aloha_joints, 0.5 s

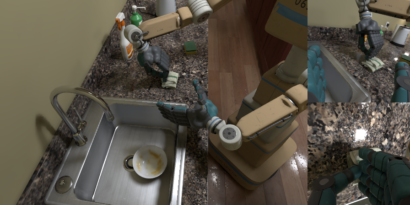R joints 42 32 44 -140 113 30, 522 -403 923, -35 27 -90, -70 56 44, 0, tips 0 -8 177, 43 10 182, 14 10 182, -14 10 182, -43 10 182. L joints 48 -4 25 92 -74 -6, 594 -168 990, 0 -99 -11, -97 -2 23, 156, tips 0 97 180, 43 -93 183, 14 -93 183, -14 -93 183, -43 -93 183. Torso joints 640. Camera 974 258 1650, -32 -56 -77, -81 58 -8
[0.835, -0.076, 0.443, 1.597, -1.292, -0.104, 1.00, 0.000, 0.097, 0.180, 0.043, -0.093, 0.183, 0.014, -0.093, 0.183, -0.014, -0.093, 0.183, -0.043, -0.093, 0.183, 0.738, 0.556, 0.770, -2.442, 1.974, 0.523, 0.00, 0.000, -0.008, 0.177, 0.043, 0.010, 0.182, 0.014, 0.010, 0.182, -0.014, 0.010, 0.182, -0.043, 0.010, 0.182, 0.640]

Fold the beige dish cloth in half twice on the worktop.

[0.835, -0.077, 0.443, 1.597, -1.292, -0.104, 1.00, 0.000, 0.097, 0.180, 0.043, -0.093, 0.183, 0.014, -0.093, 0.183, -0.014, -0.093, 0.183, -0.043, -0.093, 0.183, 0.744, 0.548, 0.763, -2.456, 1.978, 0.506, 0.00, 0.000, 0.004, 0.171, 0.043, 0.003, 0.180, 0.014, 0.003, 0.180, -0.014, 0.003, 0.180, -0.043, 0.003, 0.179, 0.640]
